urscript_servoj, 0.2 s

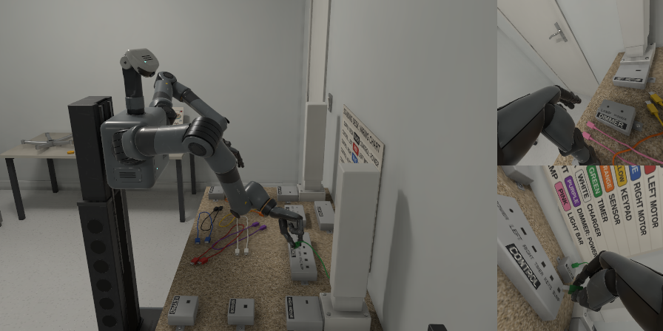R joints 100 51 -137 110 22 -65 107, 622 -225 114, 24 -50 -83, 97 8 23, 0, tips 17 35 124, 24 56 125, 6 45 64, -14 43 57. L joints 59 122 -85 138 -132 58 -69, 370 411 147, 10 -6 -99, -56 -83 -1, 96, tips 17 13 122, 29 -106 123, 6 -107 125, -18 -107 121. Torso joints 646. Base. Camera 497 -1399 808, -3 94 -34, 100 3 0
servoj([1.7448, 0.8933, -2.3838, 1.9175, 0.3914, -1.1343, 1.8671]) # right
rq_move(255) # right
set_thumb([0.017, 0.035, 0.124]) # right
set_index([0.024, 0.056, 0.125]) # right
set_middle([0.006, 0.045, 0.064]) # right
set_ring([-0.014, 0.043, 0.057]) # right
servoj([1.0373, 2.1371, -1.4777, 2.4095, -2.3003, 1.0088, -1.2029]) # left
rq_move(0) # left
set_thumb([0.017, 0.013, 0.122]) # left
set_index([0.029, -0.106, 0.123]) # left
set_middle([0.006, -0.107, 0.125]) # left
set_ring([-0.018, -0.107, 0.121]) # left
set_torso([0.646])
set_base([0.000, 0.000, 0.0000])

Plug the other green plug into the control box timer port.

servoj([1.6777, 0.7916, -2.3056, 1.8527, 0.4613, -1.3309, 1.8051]) # right
set_thumb([0.028, 0.072, 0.105]) # right
set_index([0.022, 0.019, 0.102]) # right
set_ring([-0.013, 0.043, 0.057]) # right
servoj([1.0384, 2.1393, -1.4767, 2.4103, -2.2975, 1.0084, -1.2053]) # left
set_base([0.000, 0.000, -0.0003])
